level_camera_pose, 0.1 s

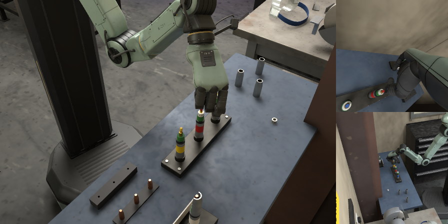R 107 582 608, -3 100 -4, 19 -4 -98, 15, tips 22 32 128, 23 80 130, 8 53 89, -13 48 79. Base. Camera 767, 0 70 71, 100 0 0
R527645402497600496519496402015t500500500i500500500m500500500r500500500 B500500500

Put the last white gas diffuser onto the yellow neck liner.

R538651408498600496521497402015t500499501
